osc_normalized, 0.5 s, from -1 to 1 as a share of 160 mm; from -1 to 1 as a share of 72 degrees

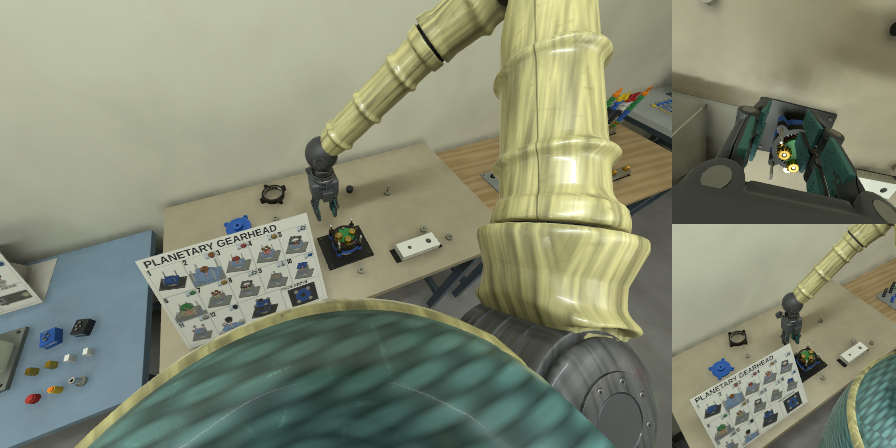R 632 -191 144, -1 -1 -100, -5 -100 1, 42. Base. Head -21 53. Camera 119 -28 792, 55 -22 -80, -37 -93 0

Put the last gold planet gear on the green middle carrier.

[0.597, 0.417, -0.115, 0.002, -0.005, -0.040, 0.25, 0.000, 0.000, 0.000, 0.000, 0.000]
